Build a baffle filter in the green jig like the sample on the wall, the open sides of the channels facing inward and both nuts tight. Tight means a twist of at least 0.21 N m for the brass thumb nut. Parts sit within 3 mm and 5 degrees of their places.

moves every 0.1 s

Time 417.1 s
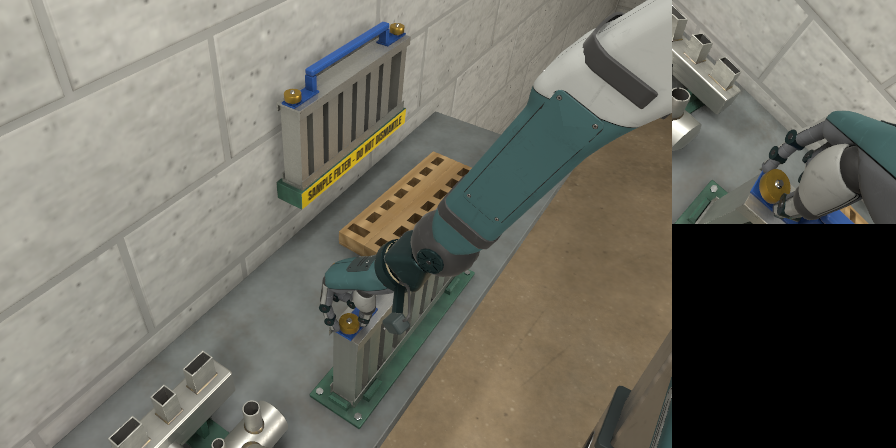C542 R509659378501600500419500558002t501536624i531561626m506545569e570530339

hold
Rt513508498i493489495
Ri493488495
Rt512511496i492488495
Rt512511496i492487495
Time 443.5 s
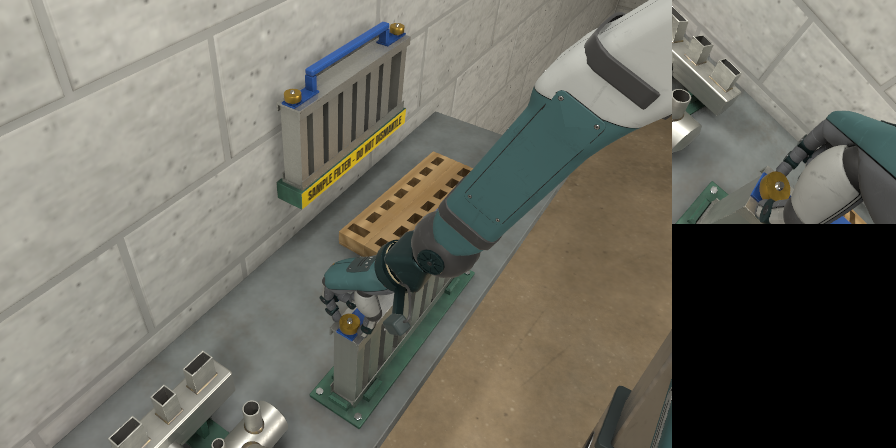C542 R509659378500600500418500558018t517524624i515570625m507544570e570530339

Rt488501500i511499500
Rt483506500i516494500
Rt485508500i514492500
Rt494510500i506491499
Rt504512500i497489498
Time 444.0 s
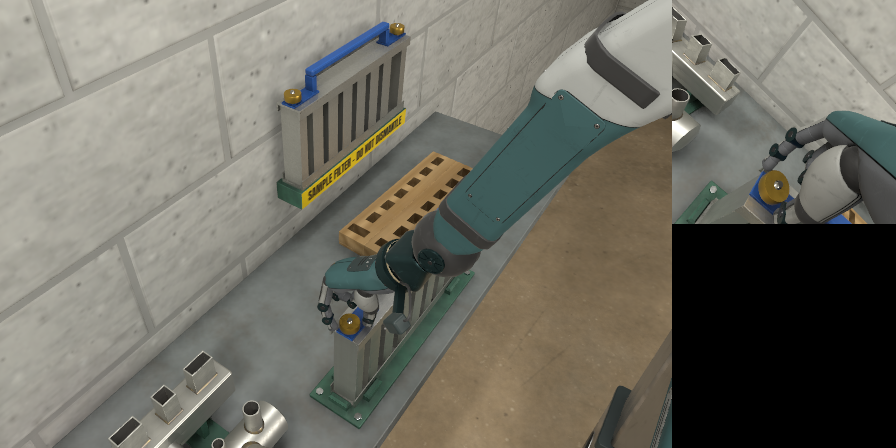C542 R509659378500600500419500558008t498530624i533563625m507544570e571530339

Rt511514499i493486496
Rt513509500i493489497
Rt512508499
Rt512508498i492490496
Rt513508498
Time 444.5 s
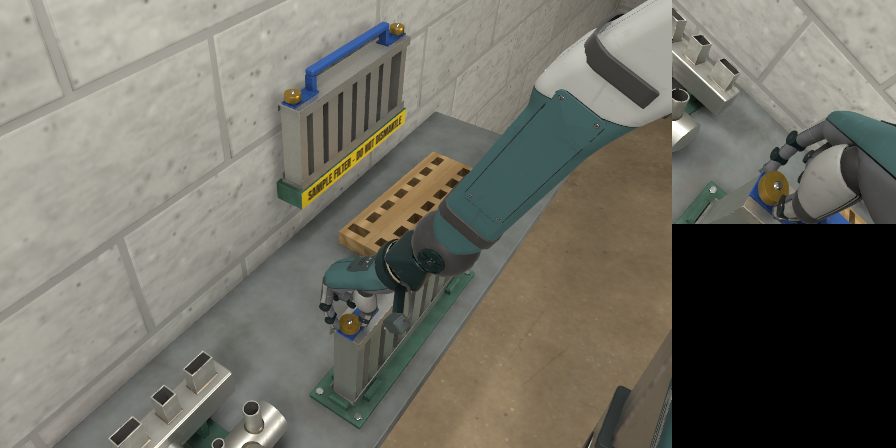C542 R509659378500600500418500558004t501534624i528561625m507544570e571530339

Rt514509497i492490495
Rt516509497i493490495
Rt517510497i493490496
Rt517510497i494489496
Rt518511498
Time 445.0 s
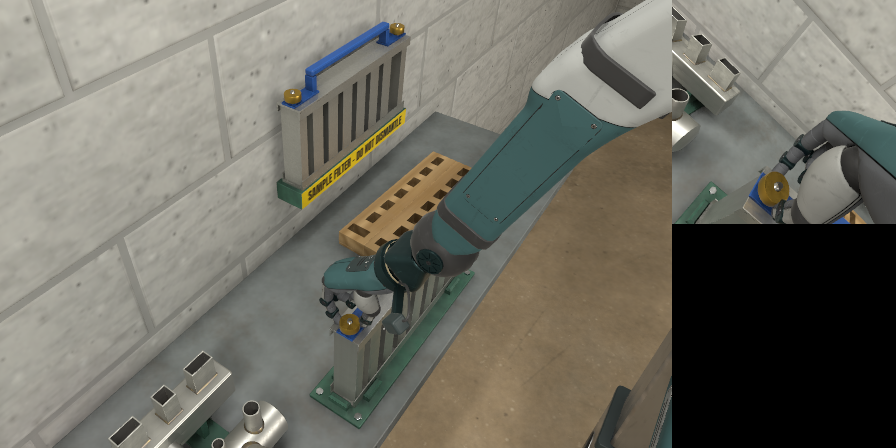C542 R509659378500600500418500558007t502531622i518563625m507544570e570530339

Rt515496502i496503501
Rt515494502i497506501
Rt513494501i498506500
Rt502497500i502504500
Rt492499500i509501500
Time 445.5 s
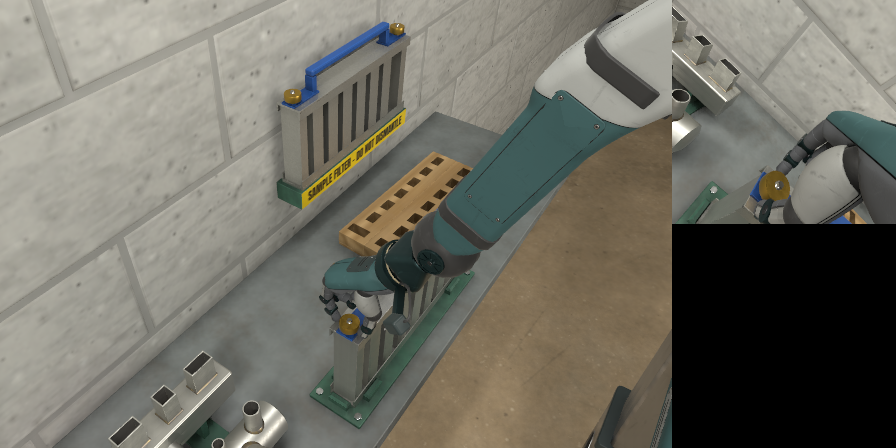C542 R509659378500600500418500558019t516523625i516571626m507544570e570530339

Rt484504500i514496500
Rt483508500i515492500
Rt490509499i509491499
Rt500511499i500490498
Rt509513499i494487497
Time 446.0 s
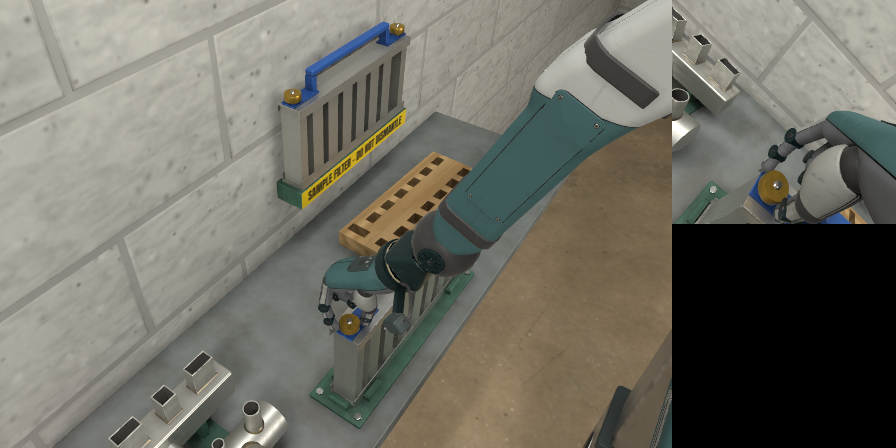C542 R509659378500600500418500558003t500534624i532561625m507544570e571530339

Rt511513498i492486496
Rt512508500i494490497
Rt512507499i493490496
Rt513507499i492490496
Rt514508498i492490496
Rt515508497i492490495
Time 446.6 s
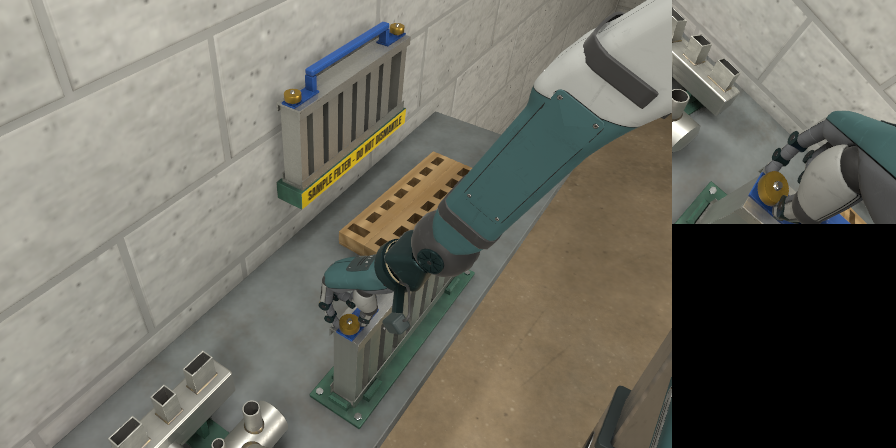C542 R509659378500600500418500558004t501534624i526562625m507544570e570530339

Rt516509497i493490495
Rt517509497i494489496
Rt518510498i496489497
hold
Rt514507499i499491497
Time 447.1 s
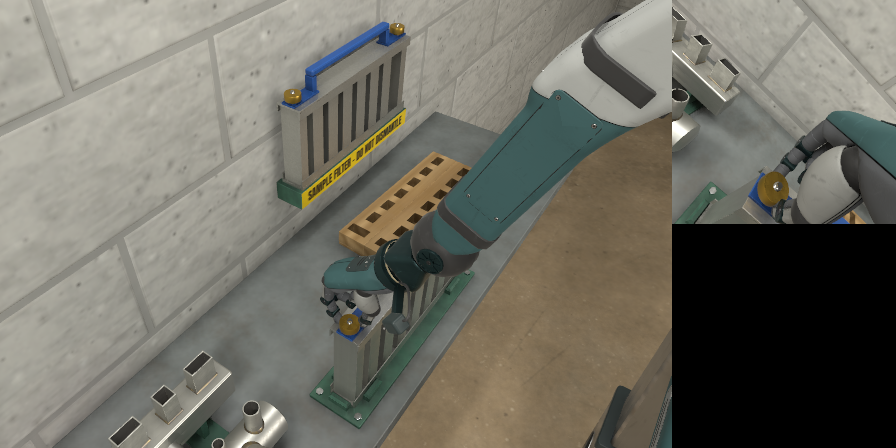C542 R509659378500600500418500558007t502532622i517564625m507544570e570530339

Rt514498501i498500499
Rt515491502i498507500
hold
hold
Rt500498500
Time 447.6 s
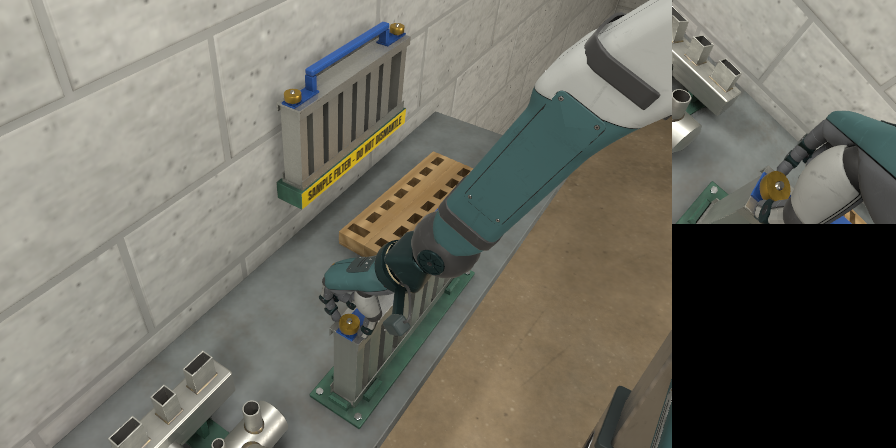C542 R509659378500600500418500558019t517523624i515571625m507544570e570530339

Ri501501500
Rt500501500i500499500
Rt500501500i499500500m500500502
Rt499500500i500500501m500500504
Rt499499500i500501500m500499503
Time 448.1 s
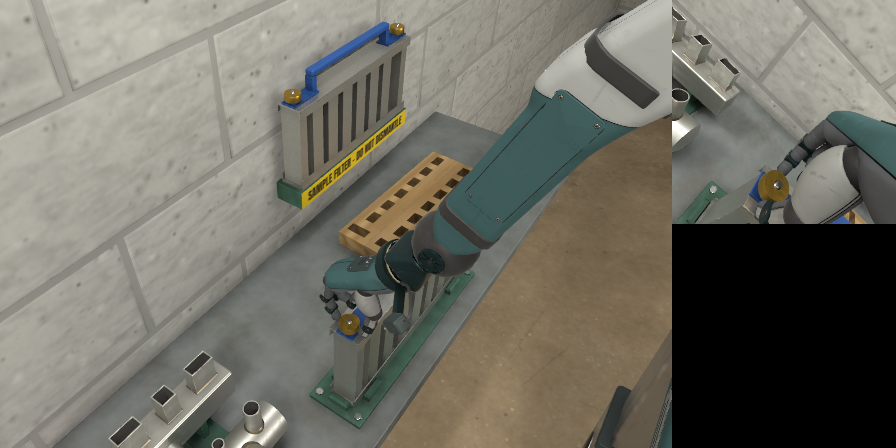C542 R509659378500600500418500558019t516523624i515571626m507544573e571530339

Rt499497500i500502500m500500502
Ri500502500
R500501500
hold
R500501500
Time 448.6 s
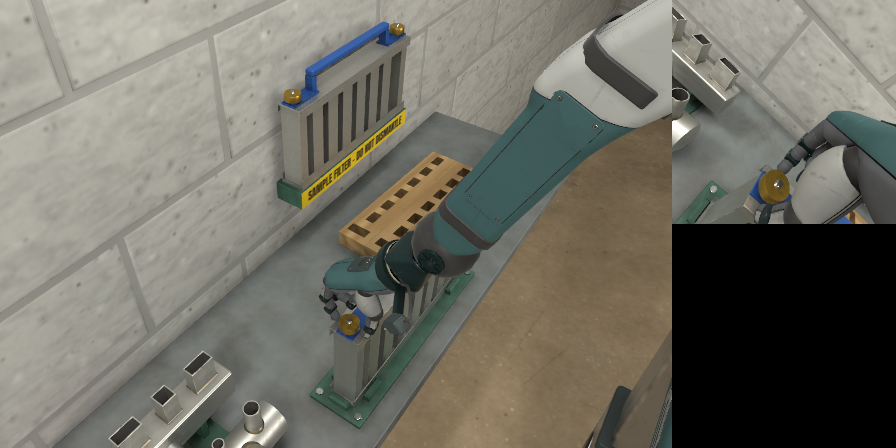C542 R509659378500600500419500558023t515521624i515573626m507544574e570530339

hold
R500501500
hold
hold
R500501500
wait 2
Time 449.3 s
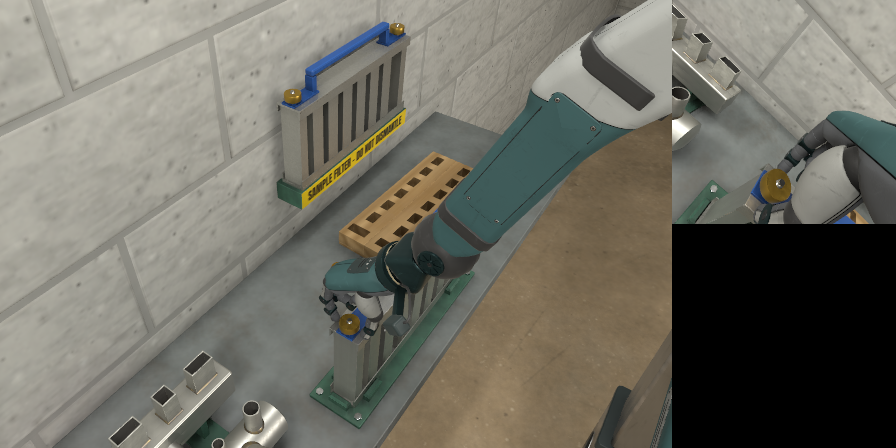C542 R509660378500600500419500558023t515521624i515573626m507544574e570530339

hold
R500501500
hold
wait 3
R500499500
R500498500
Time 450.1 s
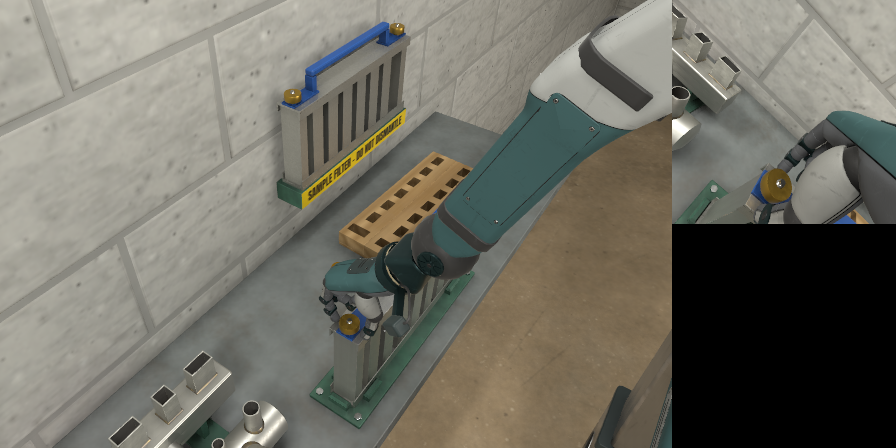C542 R509660378500600500419500558023t515521624i515573626m507544574e570531339

R500497500
hold
R500498500
hold
hold
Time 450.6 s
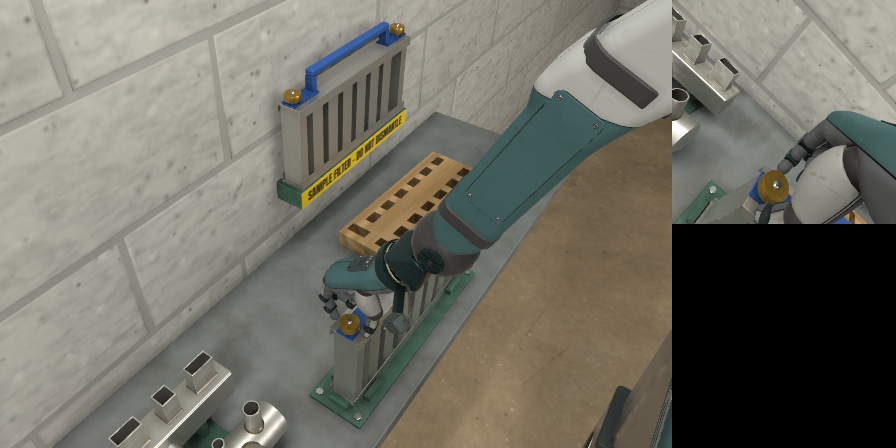C542 R509659378500600500419500558023t515521624i515573626m507544574e571530339

hold
Rt500506500i500494500
hold
Ri500493500
Rt500504500i500493500
Rt500500499i500498500
Rt500504499i501494498
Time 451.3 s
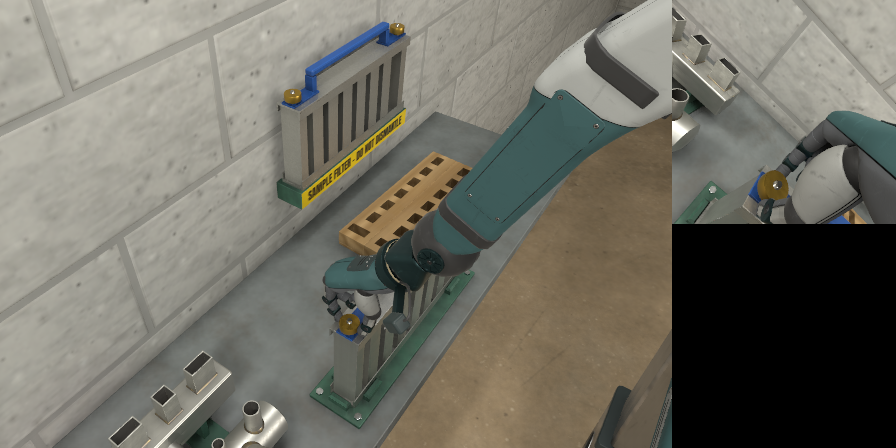C542 R509659378500600500419500558015t515525624i515567626m507544574e571530339

Rt501509498i502490497m500500497
Rt501512497i502487496
Rm500500497
Rt501512497m500500497
Ri502487496m500500497
Rm500500497
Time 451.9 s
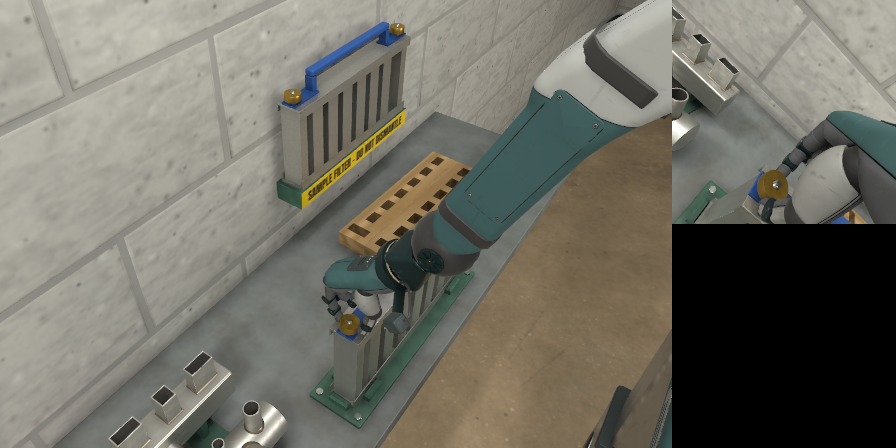C542 R509659379500600500419500558013t515527624i515565625m507544569e570530339

hold
Rt501513497m500500497
Rm500500497
Rm500500497
Rm500501498
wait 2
Rt502520494i503479493
Rt503529489i505471488
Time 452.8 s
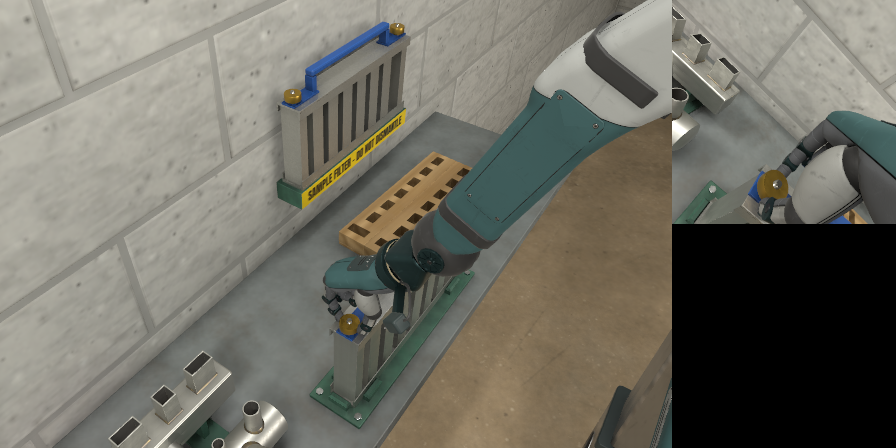C542 R509659379500600500419500558013t515527624i515565625m507545563e570530339

Rt503529489i505471488
Rt503529489i505470487
hold
Ri503470487m500500499
hold
